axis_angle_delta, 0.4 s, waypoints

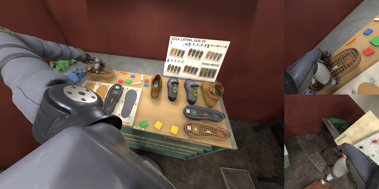R 424 -421 364, 0 0 -100, 91 -42 0, 96, tips 15 -12 123, 21 106 124, 4 106 125, -13 107 122, -28 104 102. L 331 723 97, 0 0 -100, -89 -45 0, 73, tips 16 -2 125, 21 -89 125, 4 -91 125, -12 -94 121, -28 -85 109. Base. Head 45 53. Camera 104 52 641, 42 42 -80, 70 -71 0

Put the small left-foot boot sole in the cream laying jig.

right position: -0.1 0.0 0.0; rotation: 0.17 -0.98 -0.09 0.1; thumb: 0.0 0.0 0.0
left position: -6.9 -1.8 0.9; rotation: 0.00 0.00 -1.00 26.9; gripper: 5.8; thumb: 0.0 -3.7 -0.5; index: 0.0 2.1 -0.1; middle: 0.0 1.2 -0.1; ring: 0.0 0.5 0.0
base: 0.0 0.0 0.0
